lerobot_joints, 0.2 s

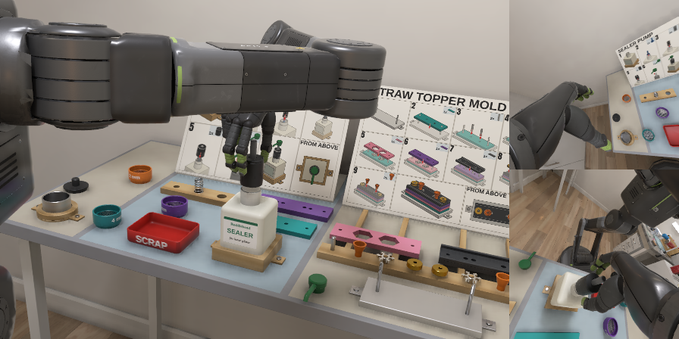R joints 85 69 -85 85 118 -111 -122, 357 -407 190, 0 0 -100, -82 58 0, 58, tips 15 10 124, 24 83 125, 6 83 125, -10 41 65, -22 40 58. L joints 102 -8 -50 69 46 -115 57, 499 -81 471, -1 0 -100, -100 0 1, 96, tips 15 12 123, 21 -106 124, 4 -106 125, -13 -107 122, -28 -104 102. Torso joints 321. Camera -523 -413 516, 93 0 -36, 2 -100 5
{"right_j1.pos": 85.3, "right_j2.pos": 68.6, "right_j3.pos": -84.6, "right_j4.pos": 85.5, "right_j5.pos": 118.5, "right_j6.pos": -111.4, "right_j7.pos": -122.0, "right_grip.pos": 61, "right_thumb_x.pos": 15.3, "right_thumb_y.pos": 9.9, "right_thumb_z.pos": 124.5, "right_index_x.pos": 24.0, "right_index_y.pos": 83.4, "right_index_z.pos": 125.2, "right_middle_x.pos": 6.3, "right_middle_y.pos": 83.3, "right_middle_z.pos": 125.4, "right_ring_x.pos": -10.3, "right_ring_y.pos": 41.0, "right_ring_z.pos": 64.9, "right_little_x.pos": -21.8, "right_little_y.pos": 39.6, "right_little_z.pos": 58.4, "left_j1.pos": 102.3, "left_j2.pos": -7.9, "left_j3.pos": -50.0, "left_j4.pos": 68.8, "left_j5.pos": 46.1, "left_j6.pos": -115.3, "left_j7.pos": 56.8, "left_grip.pos": 100, "left_thumb_x.pos": 15.0, "left_thumb_y.pos": 12.0, "left_thumb_z.pos": 123.1, "left_index_x.pos": 21.1, "left_index_y.pos": -105.6, "left_index_z.pos": 124.2, "left_middle_x.pos": 4.0, "left_middle_y.pos": -106.2, "left_middle_z.pos": 125.3, "left_ring_x.pos": -12.6, "left_ring_y.pos": -106.9, "left_ring_z.pos": 121.5, "left_little_x.pos": -28.1, "left_little_y.pos": -104.4, "left_little_z.pos": 102.2, "t1.pos": 321.3}

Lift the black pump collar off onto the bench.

{"right_j1.pos": 83.3, "right_j2.pos": 74.8, "right_j3.pos": -82.5, "right_j4.pos": 87.4, "right_j5.pos": 123.5, "right_j6.pos": -100.6, "right_j7.pos": -104.8, "right_grip.pos": 61, "right_thumb_x.pos": 15.4, "right_thumb_y.pos": 10.0, "right_thumb_z.pos": 124.5, "right_index_x.pos": 24.0, "right_index_y.pos": 83.6, "right_index_z.pos": 125.2, "right_middle_x.pos": 6.3, "right_middle_y.pos": 83.4, "right_middle_z.pos": 125.4, "right_ring_x.pos": -10.3, "right_ring_y.pos": 39.9, "right_ring_z.pos": 65.5, "right_little_x.pos": -20.9, "right_little_y.pos": 39.7, "right_little_z.pos": 59.3, "left_j1.pos": 102.3, "left_j2.pos": -7.9, "left_j3.pos": -50.0, "left_j4.pos": 68.9, "left_j5.pos": 46.1, "left_j6.pos": -115.4, "left_j7.pos": 56.9, "left_grip.pos": 100, "left_thumb_x.pos": 15.0, "left_thumb_y.pos": 12.0, "left_thumb_z.pos": 123.1, "left_index_x.pos": 21.1, "left_index_y.pos": -105.6, "left_index_z.pos": 124.2, "left_middle_x.pos": 4.0, "left_middle_y.pos": -106.2, "left_middle_z.pos": 125.3, "left_ring_x.pos": -12.6, "left_ring_y.pos": -106.9, "left_ring_z.pos": 121.5, "left_little_x.pos": -28.1, "left_little_y.pos": -104.4, "left_little_z.pos": 102.2, "t1.pos": 321.3}
